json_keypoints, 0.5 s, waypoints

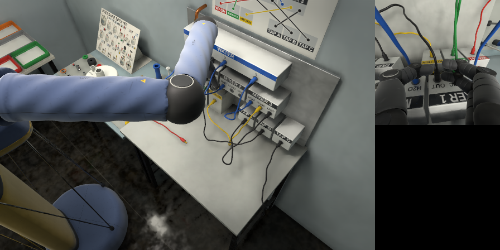R 884 -281 1040, 18 12 -98, -2 99 12, 15, tips 0 -20 159, 15 18 160, -15 18 160. Base. Camera 254 -970 1961, 35 49 -80, 76 -64 -6
{"arm": {"points": [862.3, -295.7, 1156.7, 884.2, -298.6, 1037.5, 883.6, -263.4, 1041.7], "thumb": [0.0, -19.7, 158.8], "index": [15.2, 18.3, 160.1], "middle": [-15.2, 18.3, 160.3]}, "base": [0.0, 0.0, 0.000]}

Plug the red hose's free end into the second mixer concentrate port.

{"arm": {"points": [823.8, -290.8, 1167.1, 844.6, -298.9, 1048.0, 843.3, -264.2, 1050.5], "thumb": [0.0, -19.4, 158.6], "index": [15.2, 19.1, 160.3], "middle": [-15.2, 17.3, 160.3]}, "base": [0.1, 0.0, 0.000]}
